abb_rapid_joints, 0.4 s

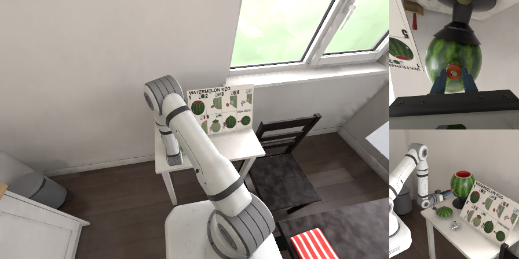R joints -26 61 124 26 -95 -13, 618 162 168, 100 0 0, 0 97 -26, 31. Torso joints 609. Base. Head -10 50. Camera 0 137 837, 63 -11 -77, -17 -98 0
MoveAbsJ [-25.9,61.0,124.1,26.2,-94.5,-12.5], vmax, fine, tool0;
g_MoveTo 31.3;
Set_torso [609.5];
Set_base [0.0,0.0,0.0];
Set_head [-10.0,49.9];

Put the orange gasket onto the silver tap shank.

MoveAbsJ [-25.6,61.1,123.6,25.9,-94.0,-12.8], vmax, fine, tool0;
g_MoveTo 28.6;
